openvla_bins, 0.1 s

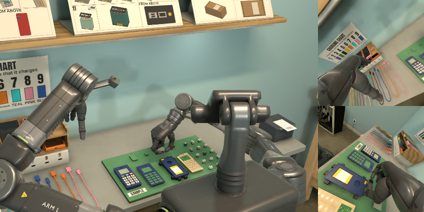R 14 188 1400, -3 91 41, -87 18 -47, 6, tips 18 31 107, 18 61 108, 6 43 66, -10 41 59, -21 40 53. L -250 61 1064, -6 88 46, 49 43 -76, 96, tips 15 12 123, 21 -106 124, 4 -106 125, -13 -107 122, -28 -104 102. Base. Camera 864, 6 -89 -46

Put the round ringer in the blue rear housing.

133 138 129 127 129 126 0 128 128 128 128 128 128 128 128 128 128 128 128 128 128 128 128 128 128 128 128 128 255 128 128 128 128 128 128 128 128 128 128 128 128 128 128 128 128 128 128
